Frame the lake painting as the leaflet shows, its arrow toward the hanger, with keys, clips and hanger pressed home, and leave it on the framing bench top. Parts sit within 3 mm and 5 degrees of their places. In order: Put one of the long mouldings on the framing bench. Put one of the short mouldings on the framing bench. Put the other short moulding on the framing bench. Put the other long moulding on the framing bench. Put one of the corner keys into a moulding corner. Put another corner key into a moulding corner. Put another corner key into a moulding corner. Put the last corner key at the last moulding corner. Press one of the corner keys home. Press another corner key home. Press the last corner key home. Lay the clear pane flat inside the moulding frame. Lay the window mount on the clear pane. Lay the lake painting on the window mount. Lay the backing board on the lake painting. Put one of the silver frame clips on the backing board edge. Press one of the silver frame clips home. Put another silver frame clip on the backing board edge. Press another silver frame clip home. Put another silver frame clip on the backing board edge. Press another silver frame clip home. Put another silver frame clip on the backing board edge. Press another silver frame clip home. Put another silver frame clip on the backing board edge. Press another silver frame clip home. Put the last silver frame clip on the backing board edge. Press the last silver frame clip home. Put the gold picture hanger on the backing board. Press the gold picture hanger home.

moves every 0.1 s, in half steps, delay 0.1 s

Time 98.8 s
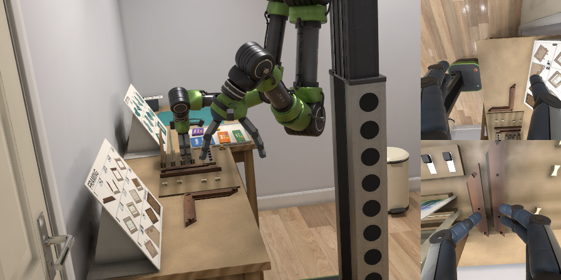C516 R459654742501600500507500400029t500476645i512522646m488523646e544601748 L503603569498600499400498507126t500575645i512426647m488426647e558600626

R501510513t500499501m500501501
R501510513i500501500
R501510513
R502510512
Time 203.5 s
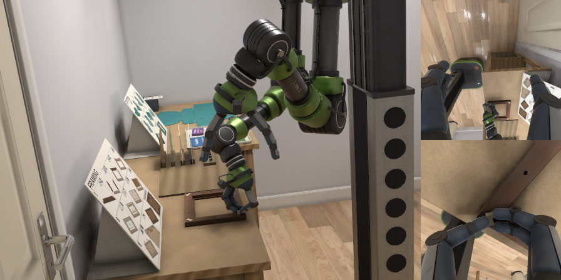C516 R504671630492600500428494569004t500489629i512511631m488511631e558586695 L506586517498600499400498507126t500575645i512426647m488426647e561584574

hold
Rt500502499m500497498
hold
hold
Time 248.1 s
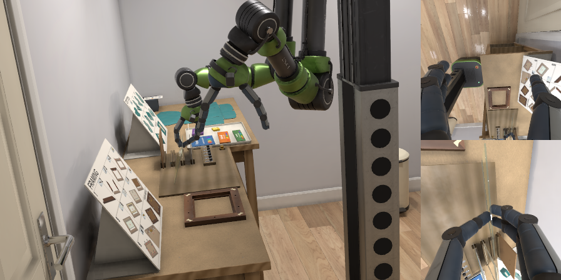C516 R460634710454589497411454494000t500493644i512506646m488506646e555577727 L504578545498600499400498507126t500575645i512426647m488426647e559575602

R545502406498500504500
R545502406
R545502406498500504500
R545504406498500504500
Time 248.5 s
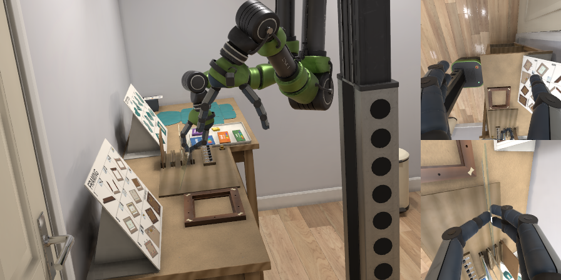C516 R467635694452588497412452495000t500493644i512506646m488506646e559577726 L504578545498600499400498507126t500575645i512426647m488426647e559575602

R543504405498498506500
R540504406
R539504406
R533504403
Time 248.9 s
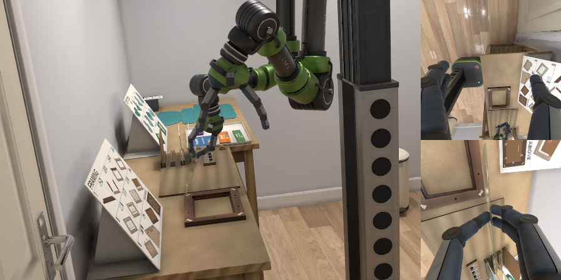C516 R473635679450587497414450494000t500493644i512506646m488506646e559577726 L504578544498600499400498507126t500575645i512426647m488426647e559575602

R529504403
R522502409t500512495i500489495
R519504421
R515502441
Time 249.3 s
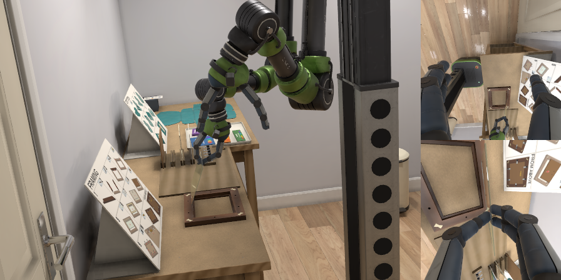C516 R478636661450586497414450494000t500493644i512506646m488506646e554577720 L504578544498600499400498507126t500575645i512426647m488426647e559575602

R511502459
R508500477
hold
hold
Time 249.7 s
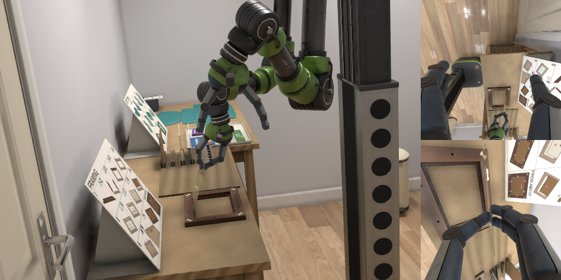C516 R480637654450587496414450494000t500493645i512506646m488506646e552576717 L504578544498600499400498507126t500575645i512426647m488426647e559575602

hold
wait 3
R500498504
hold
hold
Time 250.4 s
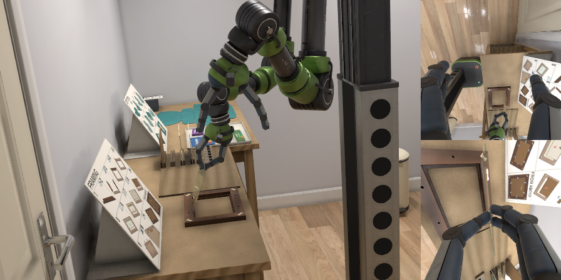C516 R480637653450587496414450494000t500493645i512506646m488506646e552576717 L504578544498600499400498507126t500575645i512426647m488426647e559575602

hold
hold
R504502502
R504506502
R504510502
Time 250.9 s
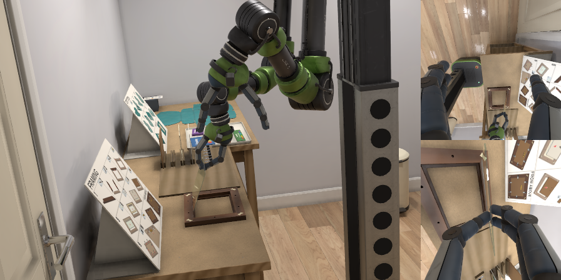C516 R480637654450587496414450494000t500493645i512506646m488506646e552576717 L504578544498600499400498507126t500575645i512426647m488426647e559575602

R502512501
R502512501
R502512501
R502510501
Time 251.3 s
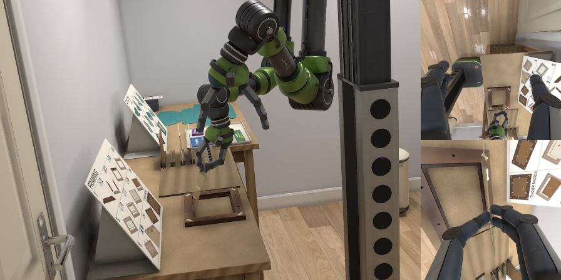C516 R480639653450587496414450494000t500493645i512506646m488506646e552576717 L504578544498600499400498507126t500575645i512426647m488426647e559575602

R502506501
hold
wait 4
R503500503
R501502503
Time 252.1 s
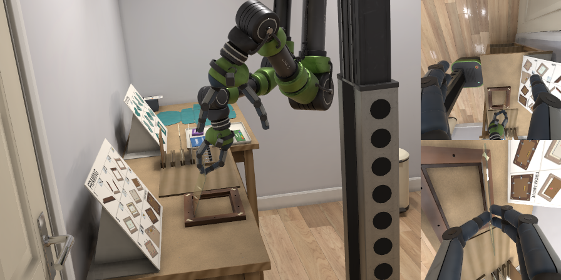C516 R480641653450587496414450494000t500493645i512506646m488506646e552576717 L504578544498600499400498507126t500575645i512426647m488426647e559575602

R501504503
R501506503
R502506501499498502500
R502506501
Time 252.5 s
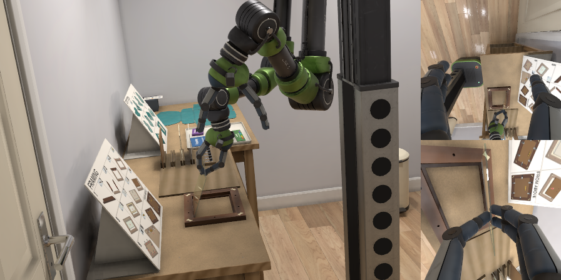C516 R480641653450587496414450494000t500493645i512506646m488506646e552576717 L504578544498600499400498507126t500575645i512426647m488426647e559575602

R502504501
R501504503
R503504503
R503506503
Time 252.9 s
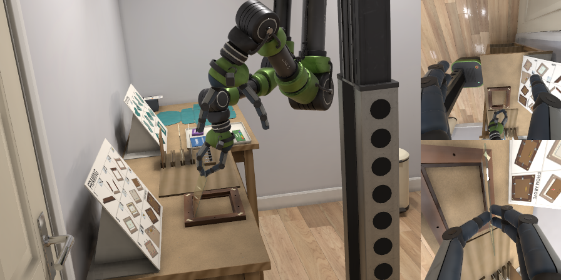C516 R480643653450586495414449494000t500493645i512506646m488506646e552576717 L504578544498600499400498507126t500575645i512426647m488426647e559575602

R503506503
R502506501
R502504501
R502504501
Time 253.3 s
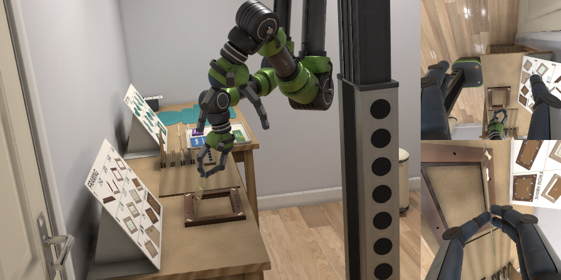C516 R480644653450586495414449494000t500493645i512506646m488506646e552576717 L504578544498600499400498507126t500575645i512426647m488426647e559575602

R501504503
hold
hold
hold
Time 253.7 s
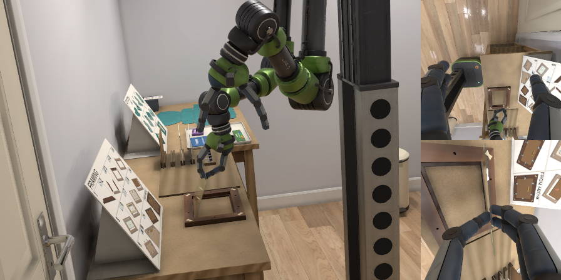C516 R480644653450586495414449494000t500493645i512506646m488506646e552576717 L504578544498600499400498507126t500575645i512426647m488426647e559575602

R507502503500502500500t500509496i500492496m500491496
R512506503t500503499i500497499m500497499
R521510502t500499500i500501500m500501500
R524514504499502497500t500498500i500502500m500502500
R526518505500502496500t500497500i500503500m500503500
